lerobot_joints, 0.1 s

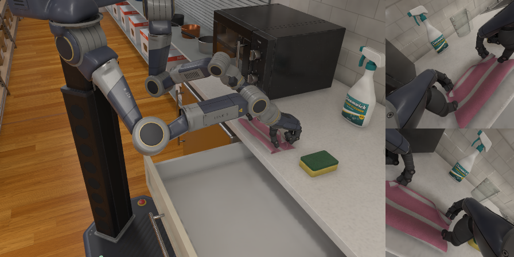R joints 11 51 -61 67 45 -50 -3, 601 52 165, 11 10 -99, 70 70 14, 32, tips 15 23 124, 24 70 125, 6 71 125, -10 40 66, -22 39 59. L joints -58 3 48 112 -21 -72 38, 483 178 165, 20 -9 -98, -88 -45 -13, 32, tips 15 -24 124, 24 -70 125, 6 -70 125, -10 -40 65, -21 -39 59. Torso joints 658. Camera 664 -846 783, -33 77 -55, 92 39 0
{"right_j1.pos": 11.0, "right_j2.pos": 50.7, "right_j3.pos": -61.2, "right_j4.pos": 66.6, "right_j5.pos": 44.5, "right_j6.pos": -49.9, "right_j7.pos": -2.9, "right_grip.pos": 33, "right_thumb_x.pos": 15.3, "right_thumb_y.pos": 23.1, "right_thumb_z.pos": 124.0, "right_index_x.pos": 23.7, "right_index_y.pos": 69.6, "right_index_z.pos": 125.4, "right_middle_x.pos": 6.4, "right_middle_y.pos": 70.6, "right_middle_z.pos": 124.8, "right_ring_x.pos": -10.1, "right_ring_y.pos": 39.9, "right_ring_z.pos": 65.9, "right_little_x.pos": -21.6, "right_little_y.pos": 38.8, "right_little_z.pos": 59.2, "left_j1.pos": -57.6, "left_j2.pos": 3.4, "left_j3.pos": 47.8, "left_j4.pos": 111.6, "left_j5.pos": -21.3, "left_j6.pos": -71.8, "left_j7.pos": 37.8, "left_grip.pos": 33, "left_thumb_x.pos": 15.0, "left_thumb_y.pos": -23.6, "left_thumb_z.pos": 124.5, "left_index_x.pos": 23.6, "left_index_y.pos": -70.0, "left_index_z.pos": 125.3, "left_middle_x.pos": 6.4, "left_middle_y.pos": -70.4, "left_middle_z.pos": 124.9, "left_ring_x.pos": -10.0, "left_ring_y.pos": -40.5, "left_ring_z.pos": 65.2, "left_little_x.pos": -21.3, "left_little_y.pos": -38.7, "left_little_z.pos": 59.2, "t1.pos": 658.4}

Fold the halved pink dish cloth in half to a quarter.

{"right_j1.pos": 10.5, "right_j2.pos": 51.1, "right_j3.pos": -61.0, "right_j4.pos": 66.0, "right_j5.pos": 44.7, "right_j6.pos": -49.7, "right_j7.pos": -2.9, "right_grip.pos": 33, "right_thumb_x.pos": 15.3, "right_thumb_y.pos": 22.8, "right_thumb_z.pos": 124.0, "right_index_x.pos": 23.7, "right_index_y.pos": 69.6, "right_index_z.pos": 125.4, "right_middle_x.pos": 6.2, "right_middle_y.pos": 70.8, "right_middle_z.pos": 124.7, "right_ring_x.pos": -10.1, "right_ring_y.pos": 39.8, "right_ring_z.pos": 66.0, "right_little_x.pos": -21.3, "right_little_y.pos": 39.2, "right_little_z.pos": 58.9, "left_j1.pos": -57.4, "left_j2.pos": 3.6, "left_j3.pos": 47.9, "left_j4.pos": 111.6, "left_j5.pos": -21.2, "left_j6.pos": -71.8, "left_j7.pos": 37.3, "left_grip.pos": 33, "left_thumb_x.pos": 15.0, "left_thumb_y.pos": -23.2, "left_thumb_z.pos": 124.4, "left_index_x.pos": 23.8, "left_index_y.pos": -69.5, "left_index_z.pos": 125.3, "left_middle_x.pos": 6.2, "left_middle_y.pos": -70.5, "left_middle_z.pos": 124.8, "left_ring_x.pos": -10.0, "left_ring_y.pos": -40.4, "left_ring_z.pos": 65.3, "left_little_x.pos": -21.0, "left_little_y.pos": -38.7, "left_little_z.pos": 59.1, "t1.pos": 658.4}
